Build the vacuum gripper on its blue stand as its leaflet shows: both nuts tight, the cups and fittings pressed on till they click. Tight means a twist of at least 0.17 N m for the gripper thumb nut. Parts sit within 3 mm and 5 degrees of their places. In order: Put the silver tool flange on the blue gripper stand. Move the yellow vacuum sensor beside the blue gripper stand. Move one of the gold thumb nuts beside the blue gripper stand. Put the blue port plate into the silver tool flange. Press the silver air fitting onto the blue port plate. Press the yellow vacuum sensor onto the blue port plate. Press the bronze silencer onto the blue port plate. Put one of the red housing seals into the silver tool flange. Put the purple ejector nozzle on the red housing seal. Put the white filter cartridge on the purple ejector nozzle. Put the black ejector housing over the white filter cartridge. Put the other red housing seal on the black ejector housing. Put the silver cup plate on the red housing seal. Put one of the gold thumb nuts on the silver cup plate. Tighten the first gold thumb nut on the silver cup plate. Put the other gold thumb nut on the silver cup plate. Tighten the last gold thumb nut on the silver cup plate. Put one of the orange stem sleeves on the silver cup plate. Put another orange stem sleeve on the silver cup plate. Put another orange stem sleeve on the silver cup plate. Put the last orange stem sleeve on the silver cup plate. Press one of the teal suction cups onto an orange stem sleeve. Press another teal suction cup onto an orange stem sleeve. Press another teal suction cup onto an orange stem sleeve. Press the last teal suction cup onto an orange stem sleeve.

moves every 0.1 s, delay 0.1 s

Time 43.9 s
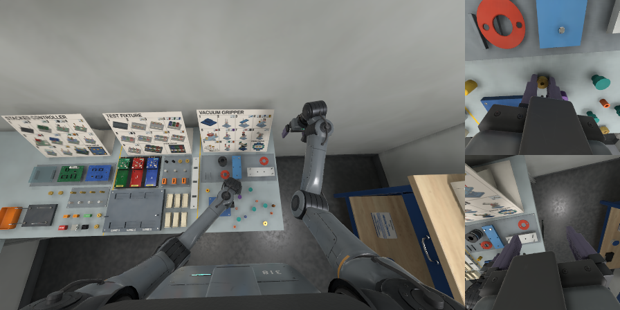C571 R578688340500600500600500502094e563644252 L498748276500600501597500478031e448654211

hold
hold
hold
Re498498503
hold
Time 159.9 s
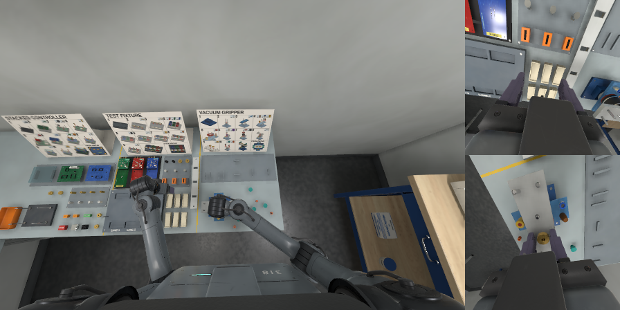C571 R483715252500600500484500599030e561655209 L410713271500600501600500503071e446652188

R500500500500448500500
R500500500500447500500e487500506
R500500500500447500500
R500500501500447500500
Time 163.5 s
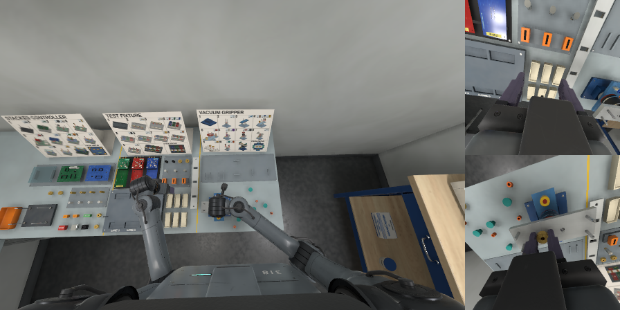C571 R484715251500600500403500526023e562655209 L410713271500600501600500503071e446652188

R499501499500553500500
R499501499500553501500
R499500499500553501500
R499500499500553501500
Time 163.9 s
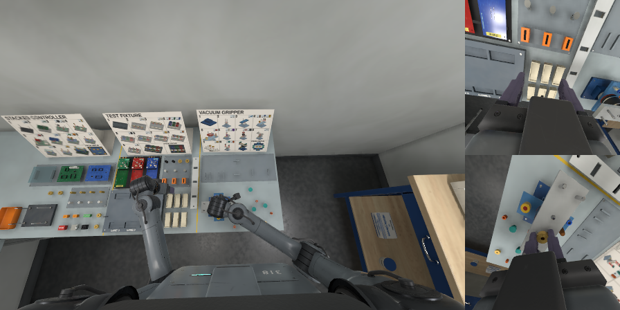C571 R483715252500600500453500588023e564655209 L410713271500600501600500503071e446652188

R498501500500553501500
R498501500500553501500
R499501500500553500500
R499501500500553500500
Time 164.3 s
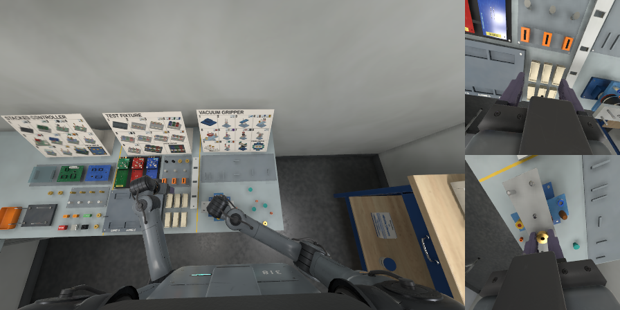C571 R484715252500600500532500595023e564655210 L410713271500600501600500503071e446652188

R499500500500553500500
R499500500500553500500
R499500501500553500500e491500507
R499500501500553500500
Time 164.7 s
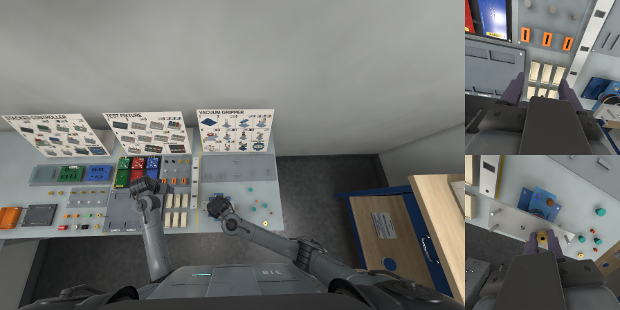C571 R485715253500600500595500532023e562655212 L410713271500600501600500503071e446652188

R499500500501553500500
R499500500501553500500
R499500501500553500500
R499500501500553500500
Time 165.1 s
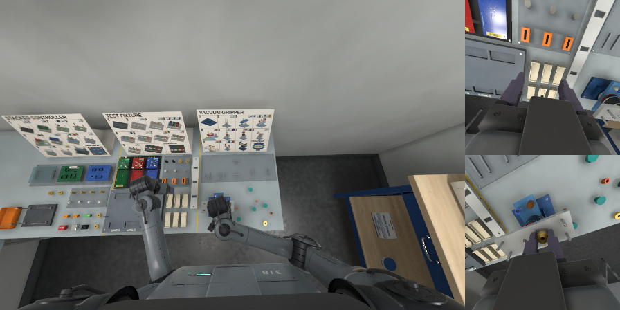C571 R485715252500600500592500461023e557654214 L410713271500600501600500503071e446652188

R500500500500553500500e492499502
R500500500500553500500e498500499
R500500500500553500500e501500499
R500500500500552500500e500500500
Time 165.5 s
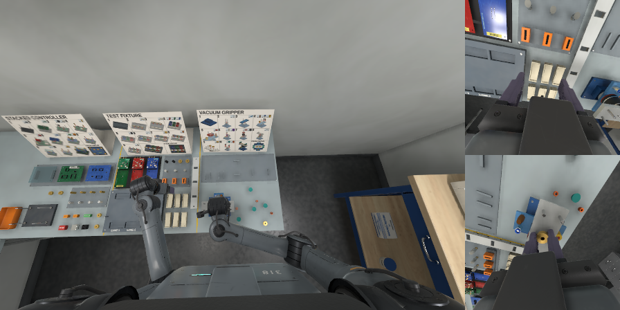C571 R485716251500600500535500406023e556654215 L410713271500600501600500503071e446652188

R500500500500553500500e500500501
R500500500500553500500e500500500
R500500500500551500500e500500500
R500500499500538500500
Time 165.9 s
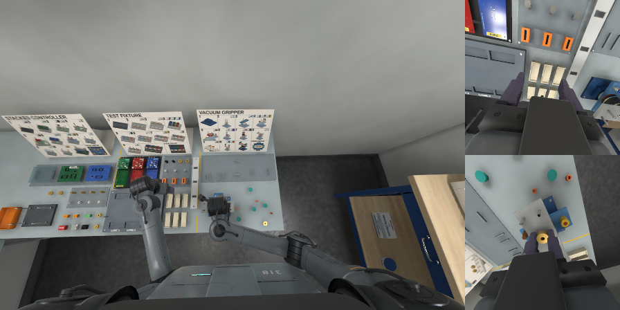C571 R485716251500600500456500410023e555654215 L410713271500600501600500503071e446652188

R500500499500523500500
R500500499500511500500
hold
hold
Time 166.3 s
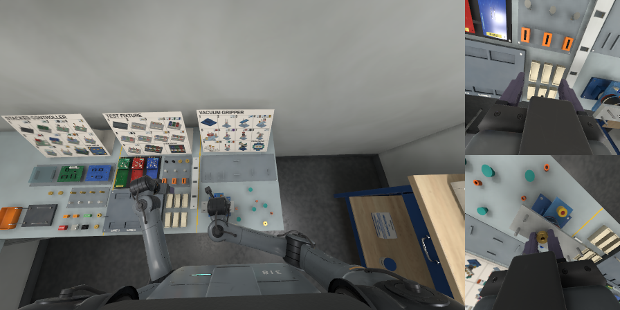C571 R484716251500600501431501428023e554654216 L410713271500600501600500503071e446652188

R500500499499500500514
R500500499499500500508
hold
hold
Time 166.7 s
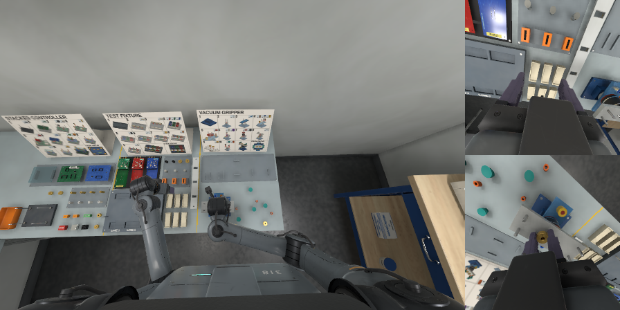C571 R484716250500600500431500428037e554654216 L410713271500600501600500503071e446652188

hold
hold
R500500501500498500500
R500500501500492500500
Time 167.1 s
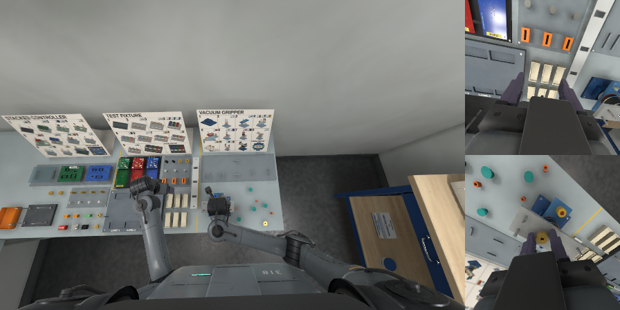C571 R484716250500600500431500428031e554654216 L410713271500600501600500503071e446652188

R500501500500484500500
R500501500500469500500
R500500500500454500500
R500499500500448501500
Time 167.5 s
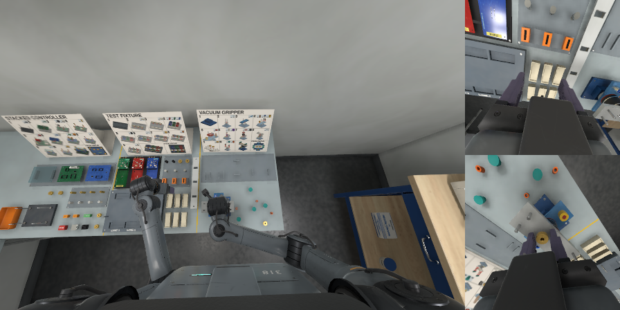C571 R485716251501600500462500408031e557654214 L410713271500600501600500503071e446652188

R501500500500447501500
R500500500500447501500
R500500500500447500500
R500499500500447500500
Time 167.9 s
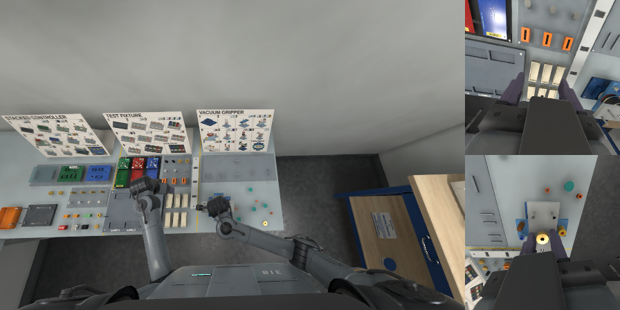C571 R485716252500600500542500409031e561655212 L410713271500600501600500503071e446652188

R500500500500447500500
R500501500500447500500
R500500500500448501500
R500500500500448501500
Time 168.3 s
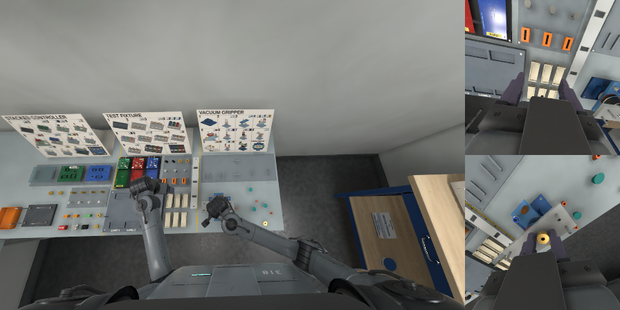C571 R485716252500600501595500468031e564655210 L410713271500600501600500503071e446652188

R500500500500447500500
R500500500500447500500
R500499500500447500500
R500499500500447500500
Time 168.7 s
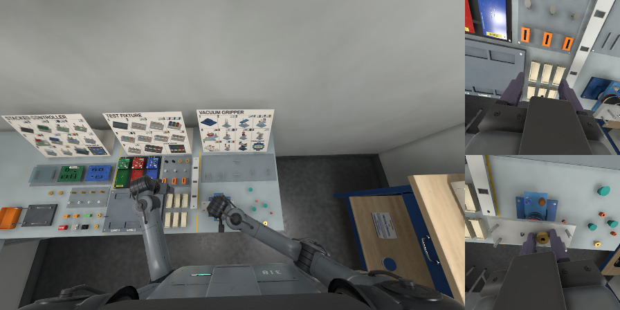C571 R484716253500600500588500548031e564654209 L410713271500600501600500503071e446652188

R499500500500448500500
R499500500500448499500
R500500500500447499500
R501500500500447500500
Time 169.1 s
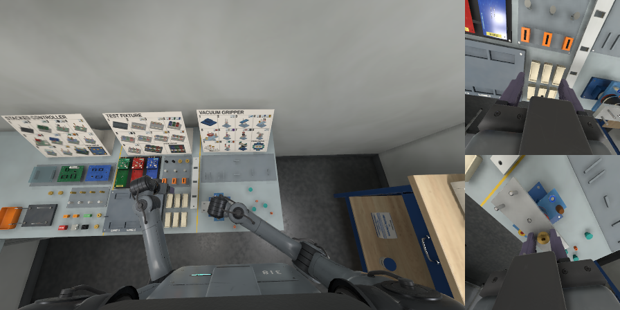C571 R483716252500600500526500597031e562655209 L410713271500600501600500503071e446652188

R501500500499447500500
R500500500500447500500e487500504
R499500500500447500500
R500500501500447500500
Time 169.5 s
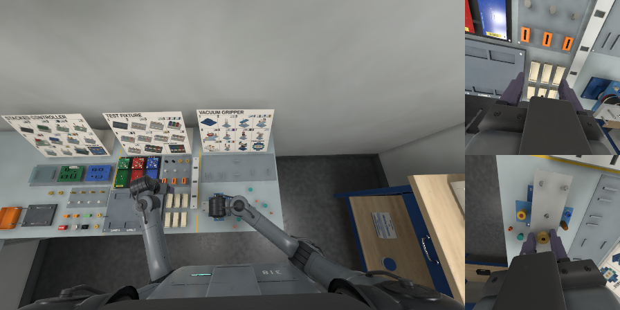C571 R483716251499600500447499585031e558655211 L410713271500600501600500503071e446652188

R500501500500447499500
R500500500500447499500e491499505
R500499501500448500500e494499502
R500500499499447500500e497499500
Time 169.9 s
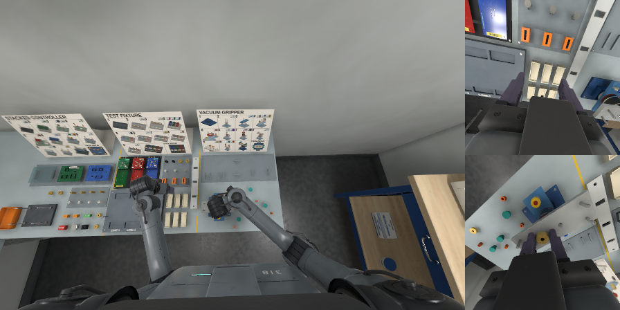C571 R484715251500600500402500519031e554654213 L410713271500600501600500503071e446652188

R499500500500447500500e499500500
R499500500500447500500e500500500
R501500500500447500500e501500499
R500500499500447500500e501500500
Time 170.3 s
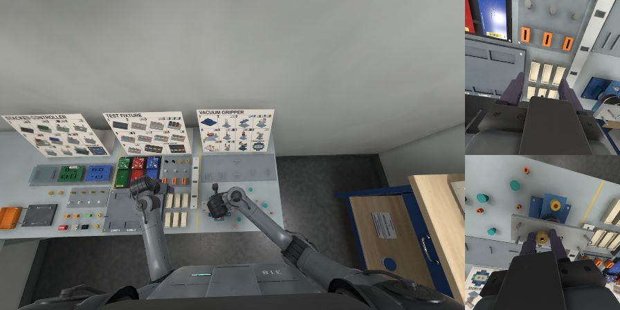C571 R484715251500600500419500442031e554654213 L410713271500600501600500503071e446652188

R500501500500449500500e501500500
R500500500500462500500
R500500500500477500500
R499500501500489500500
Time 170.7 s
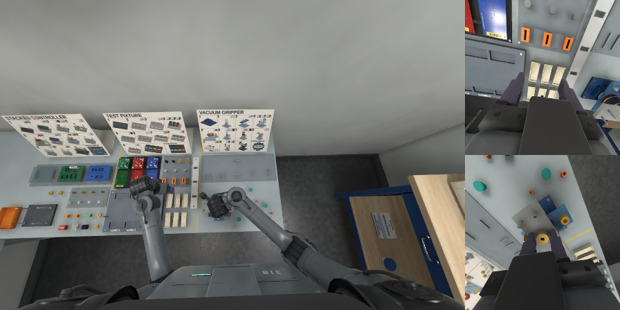C571 R485716251500600500471500404031e554654214 L410713271500600501600500503071e446652188

hold
hold
R501500499500500500481
hold
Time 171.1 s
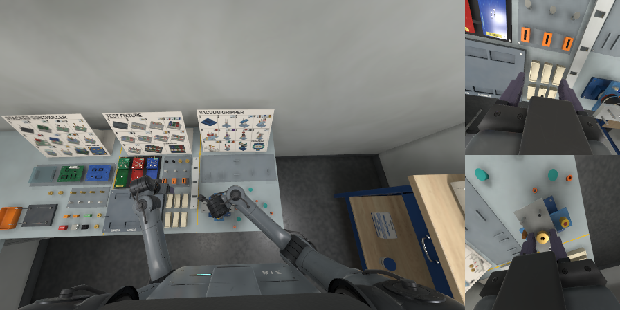C571 R485716251500600500477500403031e553654214 L410713271500600501600500503071e446652188

R500500500
hold
hold
hold
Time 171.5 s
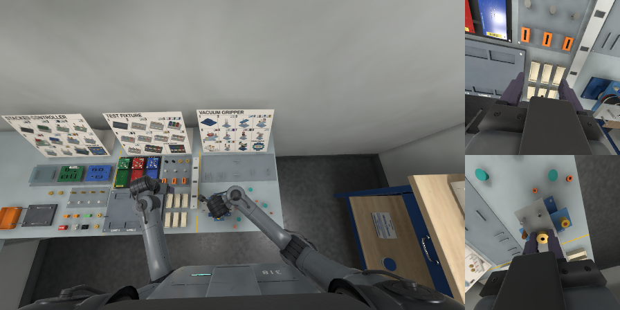C571 R485716251500600500477500403022e553654214 L410713271500600501600500503071e446652188

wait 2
R500500500500508500500
R500500500500517500500
R500500500500532500500
R500500500500546500500
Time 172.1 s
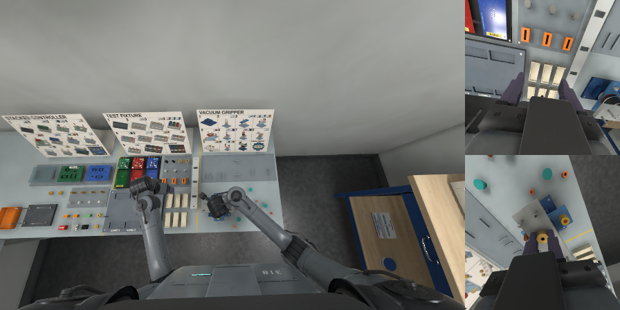C571 R485716251500600500451500413022e555654212 L410713271500600501600500503071e446652188

R500500499500552500500
R500500499500553500500
R499500499500553500500
R499500499500553500500
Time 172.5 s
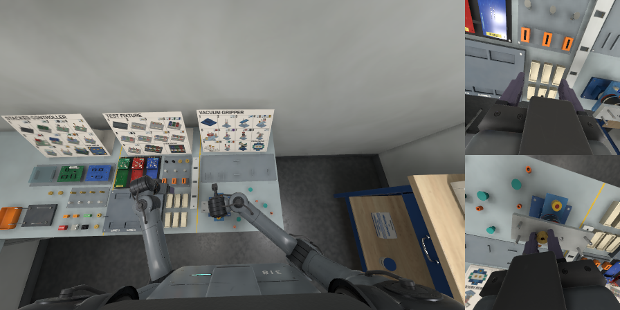C571 R484716251500600500403500475022e559655210 L410713271500600501600500503071e446652188

R499500499500553500500
R499500499500553500500
R499500499499553501500
R499500499500553501500
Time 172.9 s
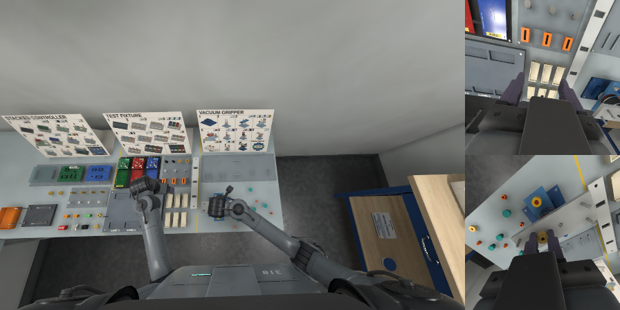C571 R483716251500600500422500562022e562655209 L410713271500600501600500503071e446652188

R499500499500553500500
R499500500499553500500
R499500500500553501500
R499500500500553501500
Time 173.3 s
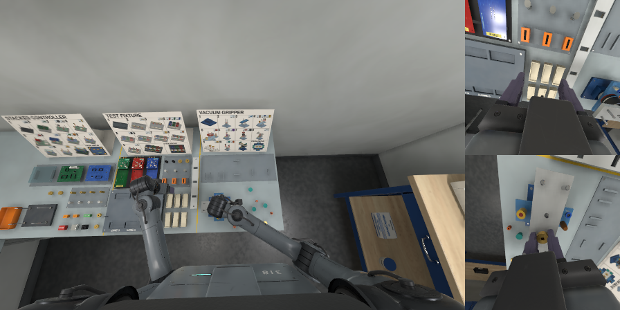C571 R483716252500600500492500600022e564655209 L410713271500600501600500503071e446652188

R499500500500553501500
R499500500500552500500
R499500500500553500500
R499500500500553500500
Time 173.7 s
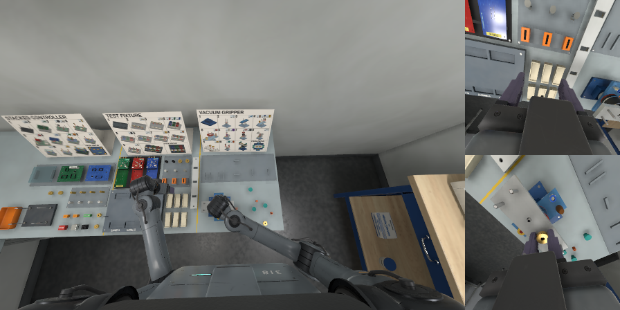C571 R484716253500600500559500580022e564655210 L410713271500600501600500503071e446652188

R499500500500553500500e492500506
R499499500500553500500
R499499500500553500500
R499500500500553500500
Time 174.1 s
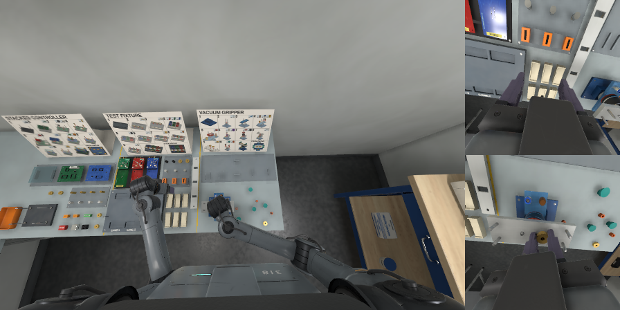C571 R485716253500600500599500511022e561655213 L410713271500600501600500503071e446652188

R499499501500553501500
R499499501500552501500
R499499500500552500500
R499499500500553500500e492500504
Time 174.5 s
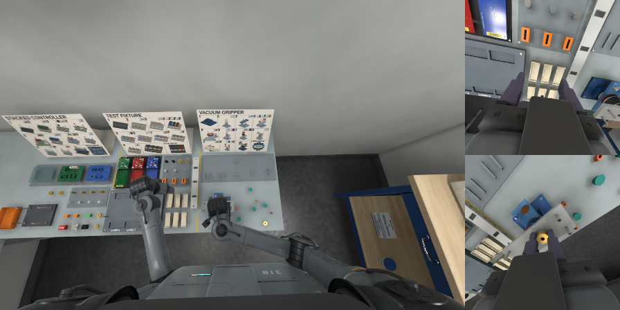C571 R485716252500600500576500435022e556654215 L410713271500600501600500503071e446652188

R499499500500553500500e498500500
R500499500500553501500e500500499
R500499500500553501500e501501500
R500499500500553500500e502500502
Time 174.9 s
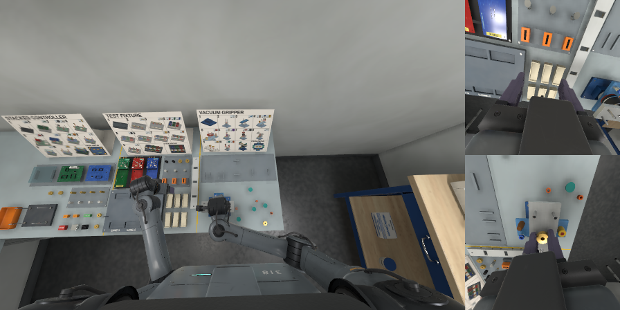C571 R485716251500600500505500400022e555655215 L410713271500600501600500503071e446652188

R500499500500553500500e501499501
R500499500500551500500e501499502 L500500500
R500499500500538500500
R500500500500523500500
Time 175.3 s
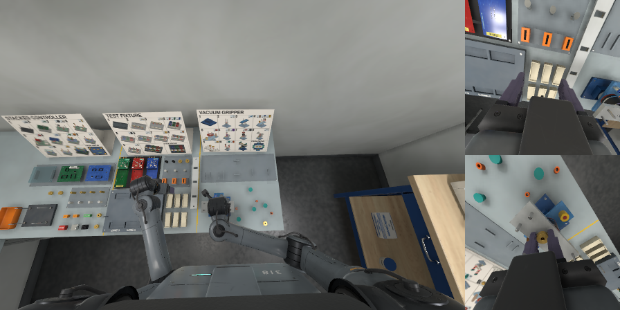C571 R485716251500600500438500421022e555654214 L410713271500600501600500503071e446652188

R500500500500511500500
hold
hold
R500500499500499500515
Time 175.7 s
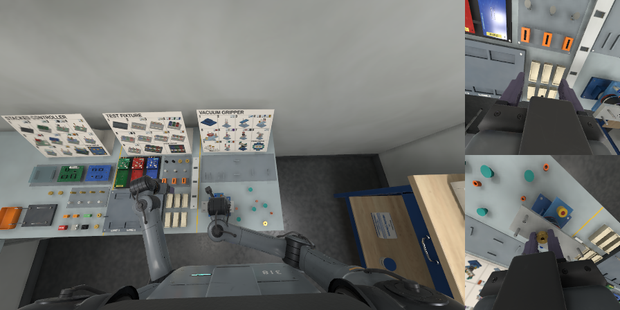C571 R485716251500600500431500428022e554654215 L410713271500600501600500503071e446652188

R500500499500500500508
hold
hold
R500500500500498500500
R500500500500492500500
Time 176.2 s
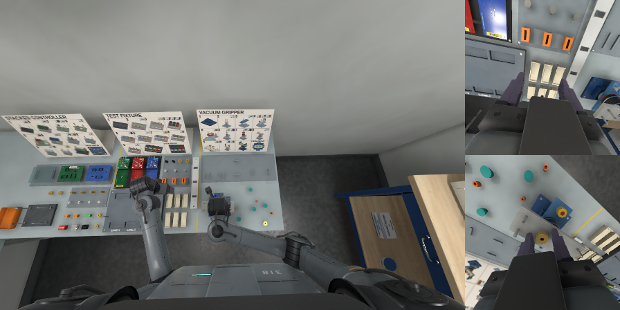C571 R484716250500600500431500428030e554654215 L410713271500600501600500503071e446652188

R500500500500484500500
R501500500500468500500
R501499500500454500500
R500499500500448500500
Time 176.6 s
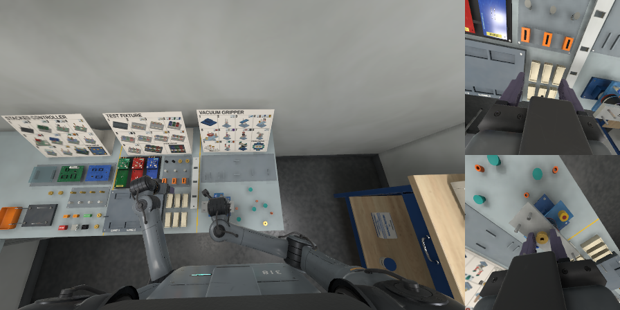C571 R485716251500600500462500407030e557654214 L410713271500600501600500503071e446652188

R500500501500447500500
R499500500500447500500
R500501499500448500500
R500500500500448500500
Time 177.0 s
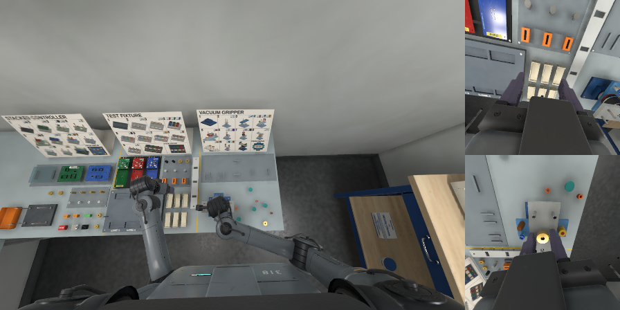C571 R485716251501600501542500409030e562655212 L410713271500600501600500503071e446652188

R500500500500447500500
R500500500499447500500
R500500500499447500500
R500500500500447501500
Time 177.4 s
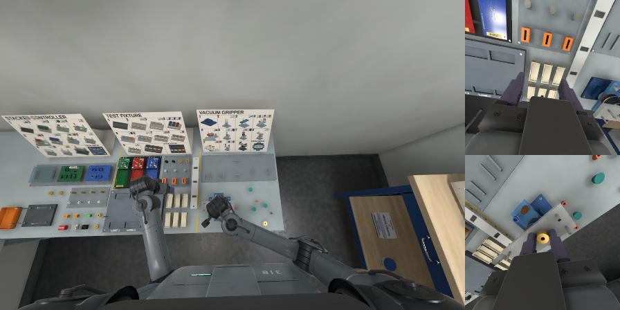C571 R485716252500600500595500468030e563655210 L410713271500600501600500503071e446652188

R500500500500447501500
R500500500500447500500
R499500500500448500500
R500500500500448500500
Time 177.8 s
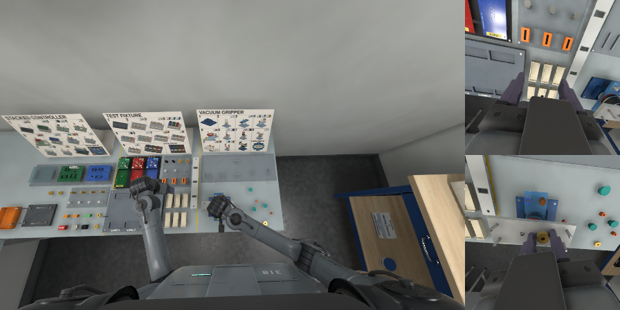C571 R484716253500600500583500556030e564654209 L410713271500600501600500503071e446652188

R500500500500447500500
R500500501500447500500
R500500501500447500500
R500500500500447499500
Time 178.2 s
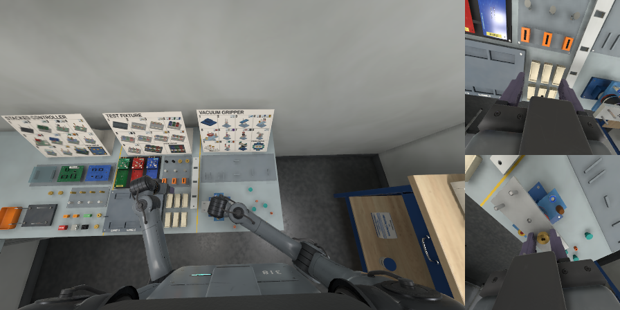C571 R483716252499600500526500597030e562655209 L410713271500600501600500503071e446652188

R500499500500447499500
R500499501500447500500e488500504
R500500500500447500500
R499500500500447500500
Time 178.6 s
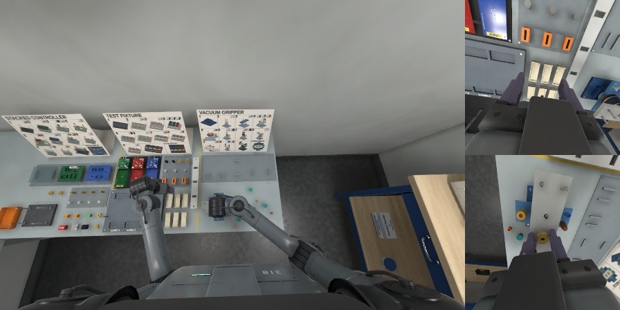C571 R483716252500600501438499579030e558655211 L410713271500600501600500503071e446652188

R500500499499447500500
R500500500499447499500
R500501500500447499500e494499505
R499500500500448500500e501500503
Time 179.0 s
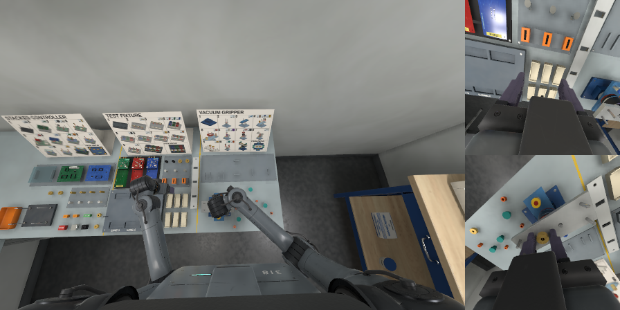C571 R483716251500600500400500509030e554654213 L409713272500600501600500503071e446652188

R501500499500447500500e502500500
R500500500500447500500e500500500
R499500500500447500500e500500500
R499500500500447500500e500500499
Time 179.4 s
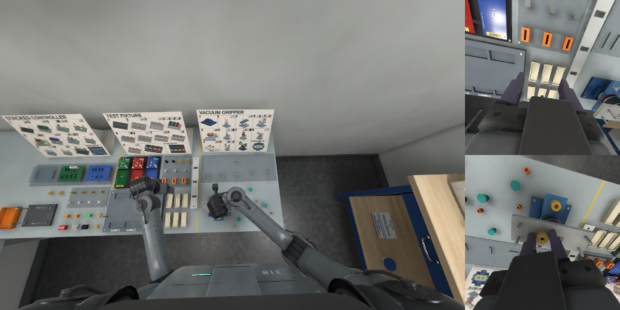C571 R484716251500600500419500442030e554654214 L410713271500600501600500503071e446652188

R500500500500449500500e500500499
R501500500500462500500
R500500500500477500500
R500500500500489500500
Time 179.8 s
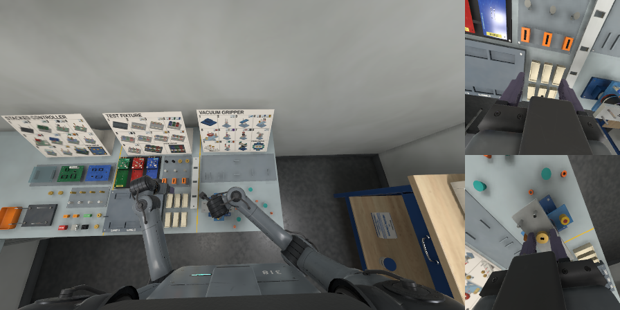C571 R485716251500600500471500404030e554654214 L410713271500600501600500503071e446652188

hold
hold
R500500500500501500481
hold
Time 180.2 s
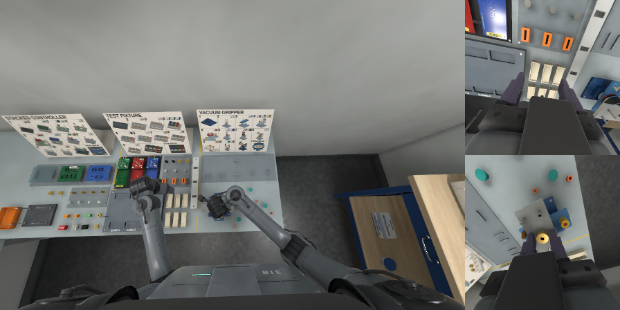C571 R485716251500600500477500403030e553654214 L410713271500600501600500503071e446652188

hold
hold
hold
hold
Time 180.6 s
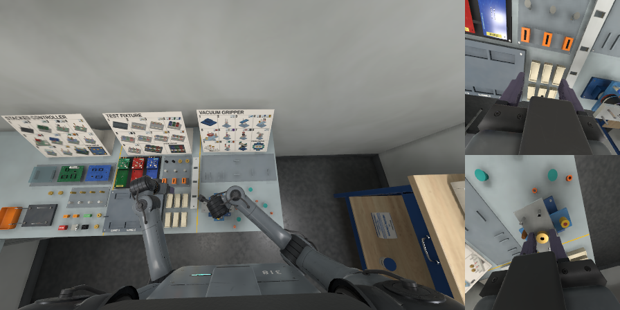C571 R485716251500600500476500403023e554654214 L410713271500600501600500503071e446652188

hold
hold
R500500500500507500500
R500501500500517500500
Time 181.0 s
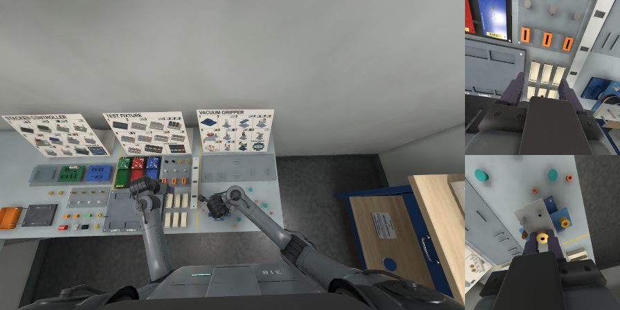C571 R485716251500600500468500405022e554654214 L410713271500600501600500503071e446652188

R500501499500532500500
R500501499500546500500
R500501499500552500500
R500501499500553500500
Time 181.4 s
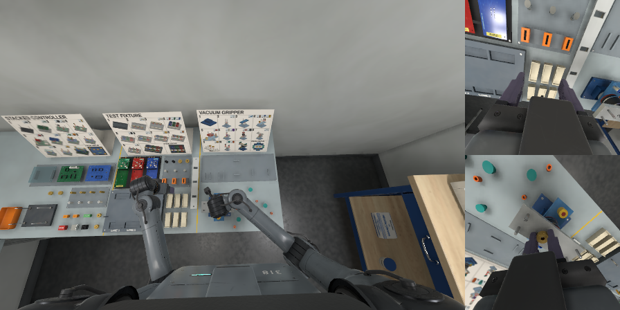C571 R484716251500600500421500438022e557655211 L410713271500600501600500503071e446652188

R500501499500554500500
R500501499500554500500
R499500499500554500500
R499500499500554500500
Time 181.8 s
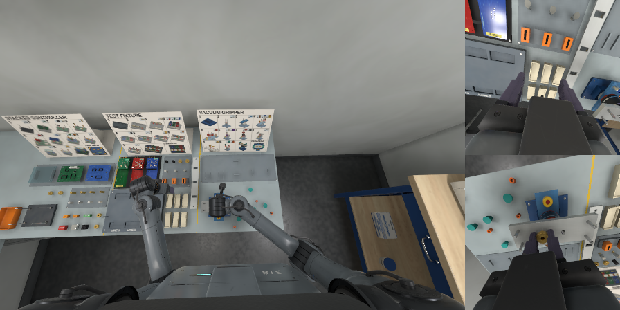C571 R484716251500600500401500516022e561655210 L410713272500600501600500503071e446652188

R499500499500553501500
R499500499500554501500
R498500499499554500500
R498500499499553500500
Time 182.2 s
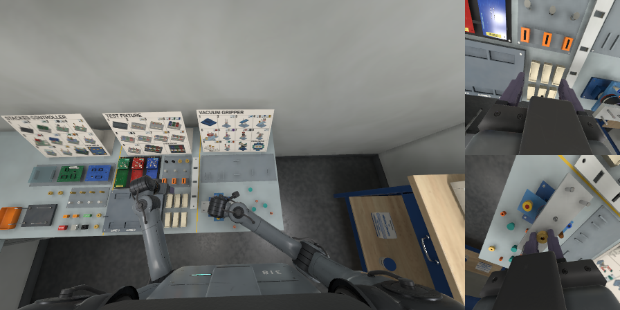C571 R483716252501600500453500588022e563655209 L410713272500600501600500503071e446652188

R499500499500553501500
R499500499500554501500
R499500500500554500500
R498500500500553500500
